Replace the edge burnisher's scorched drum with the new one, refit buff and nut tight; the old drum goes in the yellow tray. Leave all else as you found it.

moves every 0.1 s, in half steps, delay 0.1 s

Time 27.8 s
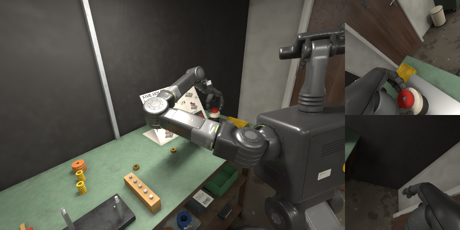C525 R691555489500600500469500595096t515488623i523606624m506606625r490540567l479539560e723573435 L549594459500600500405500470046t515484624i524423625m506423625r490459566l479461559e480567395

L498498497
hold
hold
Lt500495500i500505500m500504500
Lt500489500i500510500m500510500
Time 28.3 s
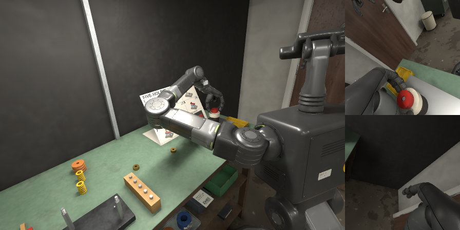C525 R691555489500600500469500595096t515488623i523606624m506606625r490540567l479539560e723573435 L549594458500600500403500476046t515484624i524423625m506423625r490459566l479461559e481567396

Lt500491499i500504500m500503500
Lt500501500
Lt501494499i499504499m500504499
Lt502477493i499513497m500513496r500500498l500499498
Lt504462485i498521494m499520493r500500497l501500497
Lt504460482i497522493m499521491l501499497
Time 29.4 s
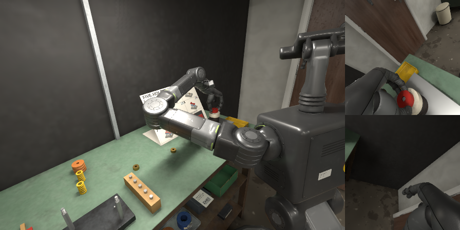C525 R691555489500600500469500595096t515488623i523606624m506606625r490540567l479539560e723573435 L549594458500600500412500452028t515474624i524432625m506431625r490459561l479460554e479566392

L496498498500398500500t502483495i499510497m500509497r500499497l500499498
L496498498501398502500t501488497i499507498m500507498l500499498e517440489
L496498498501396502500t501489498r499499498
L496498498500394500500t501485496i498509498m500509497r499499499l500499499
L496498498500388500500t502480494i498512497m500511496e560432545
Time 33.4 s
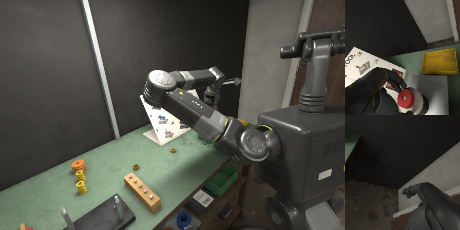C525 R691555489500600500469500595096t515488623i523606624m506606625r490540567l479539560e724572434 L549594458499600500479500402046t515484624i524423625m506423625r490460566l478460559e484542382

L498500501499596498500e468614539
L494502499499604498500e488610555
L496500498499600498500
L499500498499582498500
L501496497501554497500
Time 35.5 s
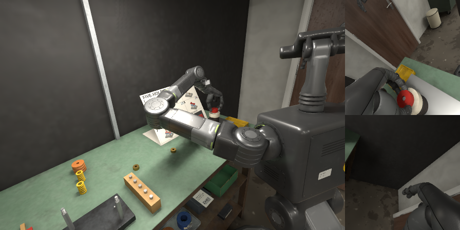C525 R691555489500600500469500595096t515488623i523606624m506606625r490540567l479539560e724572434 L549594458500600500407500464028t515473623i525431625m505430624r490460562l479461556e480567395

L499498498501408502500t504467487i497517495m500517494r500500497l500500498e489452453
L498498497502400499500t503471489i497514496m500514495r500500497l500500498
L496498498501398497500t503476492i497512497m500512496l500500498e509444477
L497500499500396500500t502481495i498509498m500510497r500499498l500499498
L497500499500396500500t502483496i498509498m500509498
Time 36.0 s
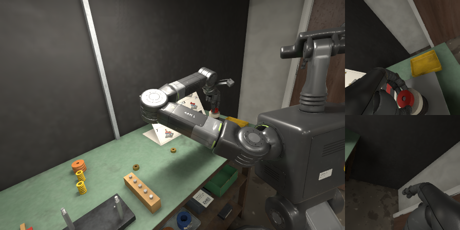C525 R691556489500600500469500595096t515488623i523606624m506606625r490540567l479539560e724572434 L549594458500600500463500407028t515474624i524431625m506430625r491460558l479460553e478556386

L497500499500392500500t501484496m500508498l500499499e550434537
L496500498500386500500r499499499l500499499
L496500498500384500500t500482495m500509497e583430558
L496500498500382500500t500479494i498512497m500510497r499499499l500499499e596430557
L494498499500382500500t500477493r500498499
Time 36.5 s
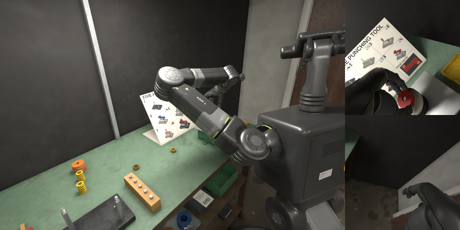C525 R692556489500600500469500595096t515488623i523606624m506606625r490540567l479539560e723572435 L550594458501600500555500417029t516474624i524431625m506431625r490459557l478459551e492540395

L496500498498382501500m500510497e605448552
L495500496498382501500e614444536
L495500496498382501500e606458532
L495500496500382500500
L495500496499384498500t501478493i499509497m500507497
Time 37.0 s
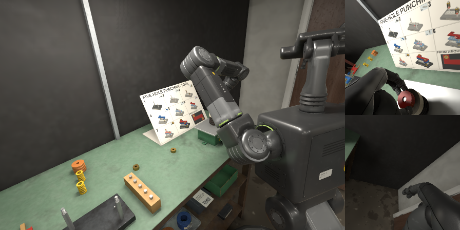C525 R692556489500600500469500595096t515488623i523606624m506606625r490540567l479539560e723573435 L549593459500600500600500506029t515475624i524432625m506432625r490457556l478458551e518526406

L495500496499388498500e541518538
L497500495499408498500t501479494i499507498m500507498
L498500494499436498500t503476493e537494509
L498498494499466498500t504474492i498508498m500508497
hold
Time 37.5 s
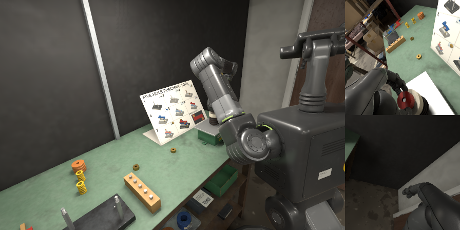C525 R691556489500600500469500595096t515488623i523606624m506606625r490540567l479539560e723572435 L549593459499600500567500575029t513476624i524433625m506432625r490457556l478458551e529528412

hold
L497500495t504477493
L497500495499510498500t502488498i499504499m500503499
L497500495499522498500t500499500i500499500m500499500e506492494
L498500497501546497500t500501500
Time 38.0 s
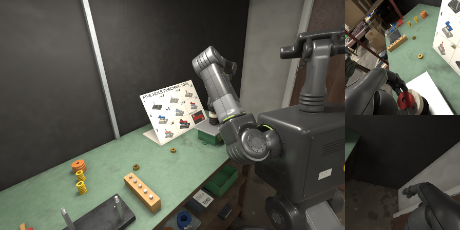C525 R691555489500600500469500595096t515488623i523606624m506606625r490540567l479539560e723572435 L549593459499600500566501575029t514477624i524433625m506432625r490457556l478458551e530527412

L498500497501572497500i500498500m500498500
L500500496499594498500t499500499i500497500m500497500
L502500496499608498500t498501499i500496500m500496500e465480463
L502500496499614498500t498503499i500493500m500494500r500501502l500501501
L502498496499616498500t499503500i500494501m501495501r500502506l501502505
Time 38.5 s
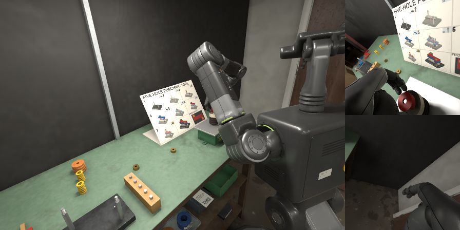C525 R691555489500600500469500595096t515488623i523606624m506606625r490540567l479539560e723572435 L548594459499600500599501511039t514482624i524429625m506428625r490457556l478458551e526523406

L501500497499616498500m501496501r500501504l500502504e422504448
L502498499501614497500t501500500i500498500r500501503l501501506
L502498499501612497500t501499500i500499500m500499500r500502504e408528445
L501498497501612497500l501500504
L501498497502612499500r500501503l500500502
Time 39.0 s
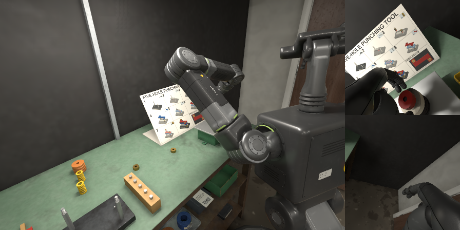C525 R691555489500600500469500595096t515488623i523606624m506606625r490540567l479539560e723572435 L549594458500600499561500421046t515484624i524423625m506423626r490460563l479461558e505525393

L499500498502610499500r500500502e412568452
L499500498500608500500r500499501
L499498498499602498500r500499501
L499498498501598497500
L498498501501596497500e455598512
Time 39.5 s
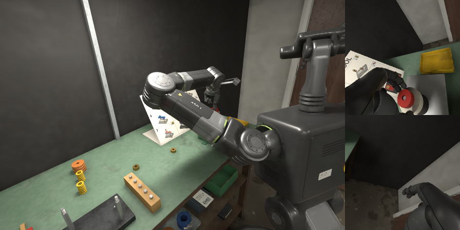C525 R691555489500600500469500595096t515488623i523606624m506606625r490540567l479539560e723573435 L549594458499600500472499404046t515484624i524423625m506423625r490460566l479461559e484541383

L498498501501600497500e468616539
Re499500503 L497500499499606498500e486610556
L496500498499600498500
L499498498499582498500
L501498497499556498500
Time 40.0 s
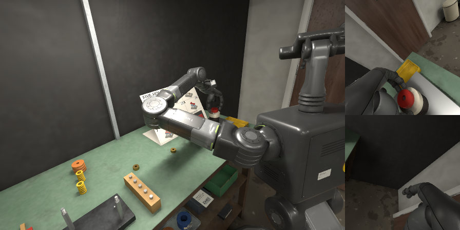C525 R691555489500600500469500595096t515488623i523606624m506606625r490540567l479539560e723573435 L549594459500600500409500459046t515484624i524423625m506423625r490460566l479461559e479565392

hold
L498498497500506500500
L498498497
hold
Lt500498501i500502500m500503500
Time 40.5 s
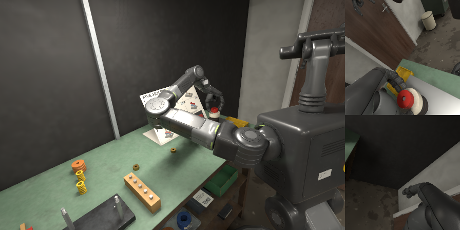C525 R691555489500600500469500595096t515488623i523606624m506606625r490540567l479539560e723573435 L549594458500600500403500476046t515484624i524423625m506423625r490460566l479461559e481567396

Lt500493501i500508500m500508500
Lt500497500i500502500m500502500
Lt501483497i499508499m500508498r500500498l500500499
Lt500496500i500504500m500504500r499500500l500501500
Lt500502500i500505500m500502500r500500501
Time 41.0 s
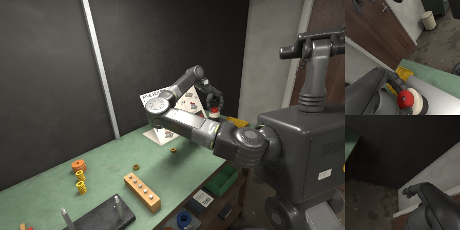C525 R691555489500600500469500595096t515488623i523606624m506606625r490540567l479539560e723573435 L549594459500600500403500475032t515475624i523429625m506429625r490460565l478461559e481567396

Lt501487497i499507499m500506498r500499500l501500500
Lt503470490i498514496m499514495r500500497l501499498
L498498497500498500500t505461484i498518494m499517493r500500497
L498498497500476500500t504465486i498517494r500500497l501500497
L498498497500448500500t505466487i498518495m500517494r500500497l500500498
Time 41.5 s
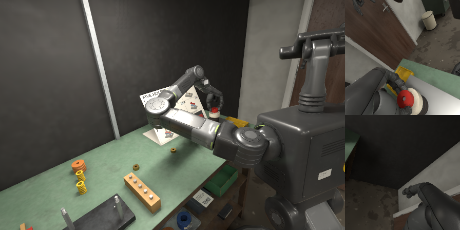C525 R691555489500600500469500595096t515488623i523606624m506606625r490540567l479539560e723573435 L549594459500600499404500473029t514474624i524430625m506431625r490460563l479460557e481567396

L498498497502422499500t504469488i498517495m500516494l500500498e481468453
L498498497501406502500t504472490i498515496m500514495r500500497l500500498e490448452
L498498497501400502500t503475492i498513497m500513496l500499498
L499498498500398500500t503478493i499512497m500511496r500499497l500499498
L499498498502396499500t503481495m499510497l500499498e521442499
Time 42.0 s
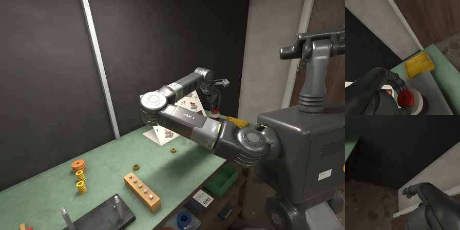C525 R691555489500600500469500595096t515488623i523606624m506606625r490540567l479539560e723573435 L549594458500600500447499415029t515474624i524430625m507430625r490460559l479460554e478559387

L499498498500394500500t503482495i499511497m499510497r500499498l500499498
L499498498500394500500m499509497l500499498e550430534
L497498499500388500500t502482495i498510498m500509497r499499499
L496498498500386500500t502479494i498511497m500510497e582432557
L496498498500382500500t502477493i498512497m500511497r500499499e594432558
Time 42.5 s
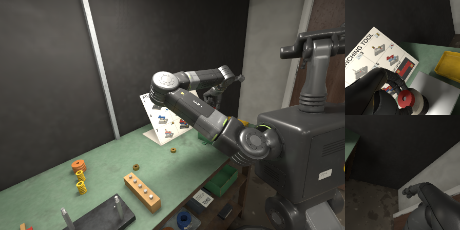C525 R691555489500600500469500595096t515488623i523606624m506606625r490540567l479539560e723573435 L549593458501600500538499407030t516475624i524430625m506431625r490458557l478458551e488543392

L496498498501382502500r500499499
L496498498499384503500e603448550
L496498498498384501500m499509496e613444535
L496498498500382500500e605456530
L496498498500382500500t501478494i498510498m500508497
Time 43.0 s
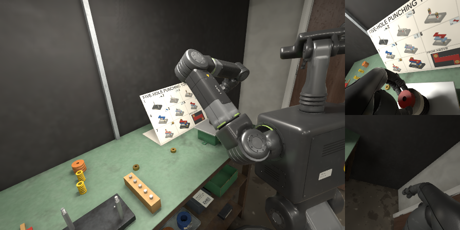C525 R691556489500600500469500595096t515488623i523606624m506606625r490540567l479539560e723573435 L549593458500600500599500485029t516476624i524431625m506432625r490457556l478458551e513528404

L494498499500382500500
L494498499500390500500e540518536
L495498496500410500500
L497500495499436498500t504479495i499508498m500507498e535494506
L497500495501464497500t504480495i499507498
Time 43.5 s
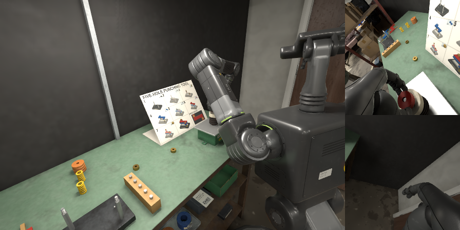C525 R691556489500600500469500595096t515488623i523606624m506606625r490540567l479539560e723572435 L549593459499600500576500565030t513476624i523432625m506432625r490457556l478458551e527529412

Lt504481495i499506498m500506498
Lm500505498
Lt503482495
Lt503481495
L496498498499506498500t501491498i500503499m500503499
L496498498499516498500t500500501i500499500m500500501e505494497
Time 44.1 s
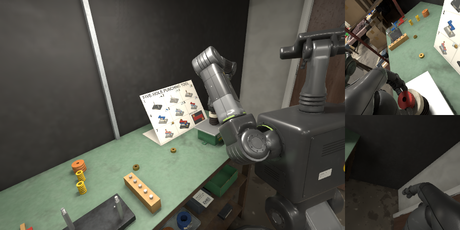C525 R691555489500600500469500595096t515488623i523606624m506606625r490540567l479539560e723573435 L549593459500600500565500576030t514477624i524432625m507432625r490457556l478458551e530527412

L495498496499538498500t500501500m500499500
L498500497501562497500t500501500i500498500m500498500
L501502497501586497500t500501499i500497500m500497499
L501500497500602500500t500502500i500496500m500496500e473480465
L498498497500610500500t500505499i500494500m500493500r500502503l500501501
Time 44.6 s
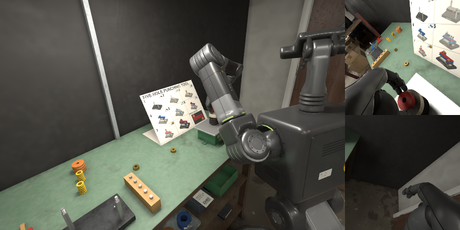C525 R691555489500600500469500595096t515488623i523606624m506606625r490540567l479539560e723572435 L549594458501600500593500536037t515481625i524429625m507429625r490457556l478458551e528524409

L498498497502612499500t500504500r500502506l501502505
L499498498502612499500t500502500i500497500r500501505l500501504e430496450
L499498498500610500500r500500503l500501503
L501496497500610500500t500499500i500499500r500500502l501502503
L501498497500612500500r500500502l501501503e403538446
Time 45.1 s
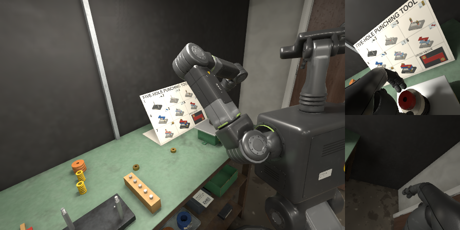C525 R691555489500600500469500595096t515488623i523606624m506606625r490540567l479539560e723572435 L549593458500600500581500441047t515485624i524423625m507423625r490459562l478460556e512523397

L499498498502612499500r500500502
L498500497501612497500r500500502l500500502e406564446
L498500497499606498500r500500502
L499498498499602498500l500500501
L497498499501600497500r500500501
